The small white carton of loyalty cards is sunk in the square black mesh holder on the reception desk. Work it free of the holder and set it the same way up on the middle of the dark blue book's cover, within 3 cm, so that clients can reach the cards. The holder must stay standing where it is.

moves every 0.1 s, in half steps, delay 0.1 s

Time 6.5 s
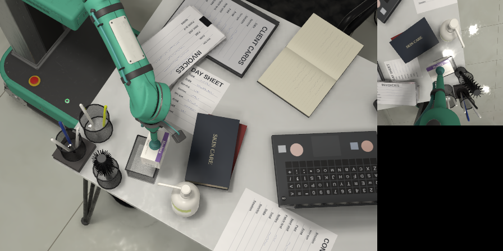C569 R490884384499600500447500415000e444782464

R605498515
R608500515
R607506516
R595524516
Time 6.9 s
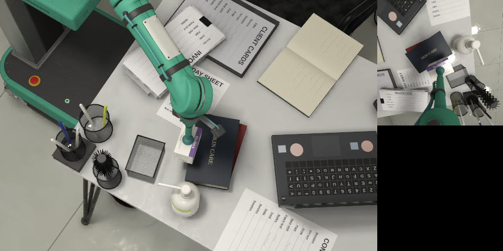C569 R513884388499600500447500415000e456791463

R579542512
R551548507
R525542502
R507530499
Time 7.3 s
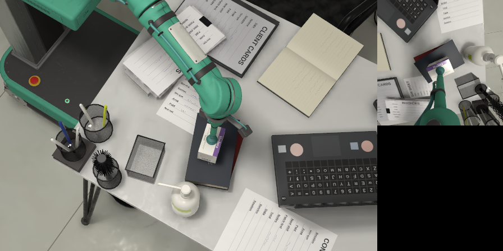C569 R525894390500600500447500415000e464800461

R502522499
R502510499
hold
hold
R500502500500500500530
